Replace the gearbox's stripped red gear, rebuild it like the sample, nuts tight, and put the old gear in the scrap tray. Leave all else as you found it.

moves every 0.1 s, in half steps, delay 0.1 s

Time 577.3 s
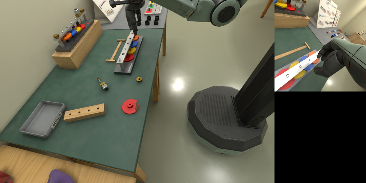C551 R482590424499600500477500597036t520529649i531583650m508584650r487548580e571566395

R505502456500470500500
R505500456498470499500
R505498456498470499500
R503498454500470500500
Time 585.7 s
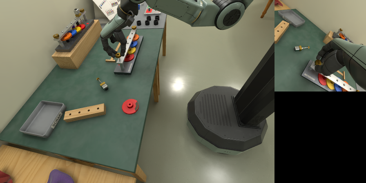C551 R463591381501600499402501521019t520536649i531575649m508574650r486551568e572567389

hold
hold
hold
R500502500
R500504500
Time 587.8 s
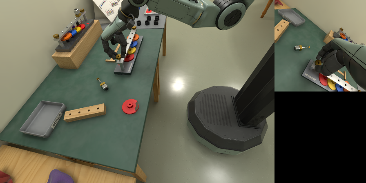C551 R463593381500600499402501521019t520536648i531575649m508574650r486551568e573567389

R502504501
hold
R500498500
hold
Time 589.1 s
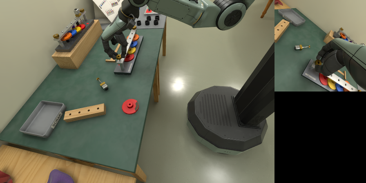C551 R464593381500600499402501521019t520536648i531575649m508574650r486552567e573567389

R501502498
R503502499
R504500501
Rt500507498
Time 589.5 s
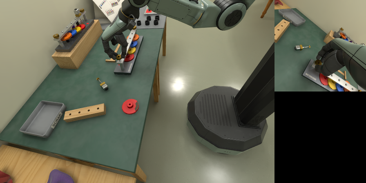C551 R464594381500600499402500521019t520537648i531575649m508574650r486552567e573567388

R502502501t500505499i499498500m500497499
Rt500503500i500498500
R500498500m499497499
Rt500503499i500497499m499496498
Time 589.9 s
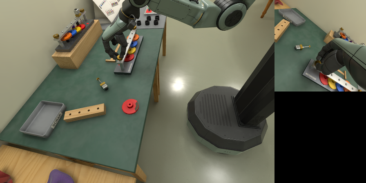C551 R464594381500600499402500521009t521544647i530573649m508572649r486552567e574568389

Rt500503499i499497499m500495498
hold
hold
Ri500498500
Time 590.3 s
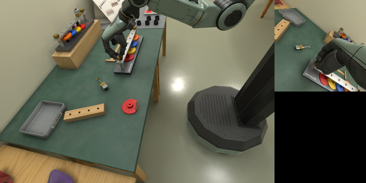C551 R464594381500600499402501521004t521547646i530571649m508571649r486552567e574567389

hold
R503500499
Rt500501500m499496499
hold
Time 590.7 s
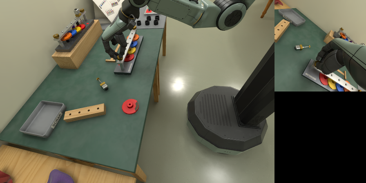C551 R464594381500600499402500521004t521548646i530570649m508570649r486552567e574567389

Ri500498500
Rm500496498
hold
Rt500501500i500498499m500495498
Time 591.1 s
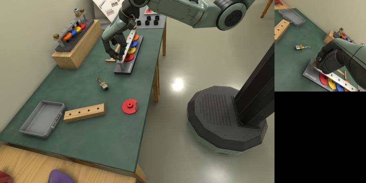C551 R464593381500600499402500521002t521548646i530570649m508570649r486552567e574567389

Rm500495499
hold
Ri499498500
hold
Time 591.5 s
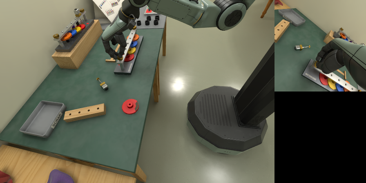C551 R464593381500600499402500521000t521549646i531569649m508569649r486552567e574567389

R501500498t499498501i500499500m500497499
R500500500t499497501m500498499r500499501
Rm500498499
Rt500499500m500497499
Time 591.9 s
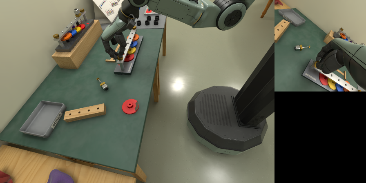C551 R464593381500600499402500521002t520547647i531568649m508568649r486551567e573567389

Rr500500501
hold
Rt500499500m500498499
Rt500498501r500499502
Ri500501500
Rm500499500r501499503
Rt500499501
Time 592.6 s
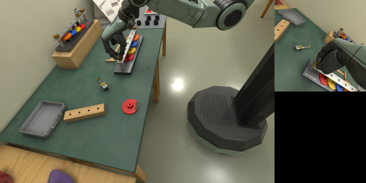C551 R464593381500600499402500521004t520545647i531569649m508568649r486550570e573567389

Rr500499502
Rt500499500r500500502
Ri500500501r500500502
hold
hold
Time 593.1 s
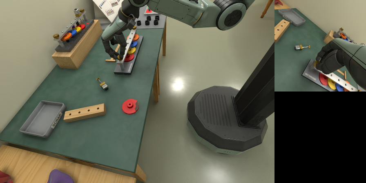C551 R464593381500600499402501521006t520544648i531570650m508569650r487550573e573567389

Rr500499501
hold
hold
hold
hold
hold
hold
hold
hold
hold
hold
hold
hold
hold
Rr500500501
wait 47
R500500500500498500500
R497500501
hold
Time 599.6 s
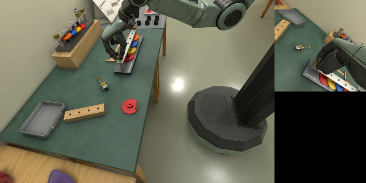C551 R464593381500600499402500521006t520544648i531570650m508568650r487549575e573567389

R497500501
R496500499
R496500499
R496500499
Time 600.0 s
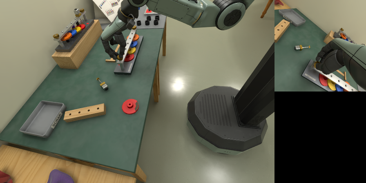C551 R463593381500600499402501520006t520543648i531570650m508567649r487549575e573567389

R494500501
R494498501
Rt500501500
hold
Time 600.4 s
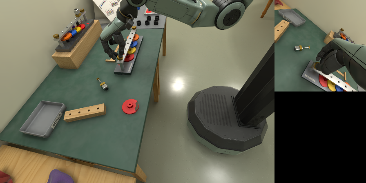C551 R462593381500600499402501520007t520543648i531570650m508567649r487549575e572566389

hold
Rt500498501i500499500r500500504
R500500500t500502501i500495500m500496501
Rt500503501i500495500
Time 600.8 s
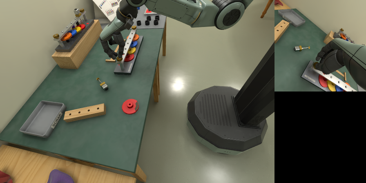C551 R462593381500600499402500520007t519542648i531569650m508567649r487549578e572566389

Rt500505500i500494500m500495500
Rt500497500i500505500m500507500
R503498499t500492500i500510500m500511500
R504496501t500499500i500503500m500504500
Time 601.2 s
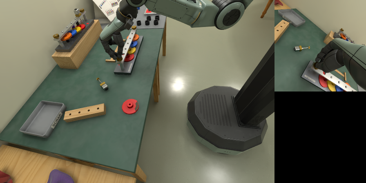C551 R462593381500600499402501520003t520544649i531567650m508567650r487549579e572566389

R504496501t500499500i500502500m500502500
R507498500t500499500i500501500m500501500
R507500500t500494500i500506500m500506500
R504500501500486500500t500491500i500509500m500509500
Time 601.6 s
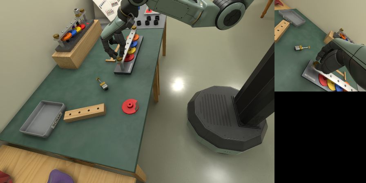C551 R463593381500600499402500520012t520541649i531571650m508572650r487549579e573567389

R503500499500458500500t500489500i500511500m500510500
R500502500500436500500t500491500i500509500m500508500
R501500503500430500500m500505500
R501498503500430500500
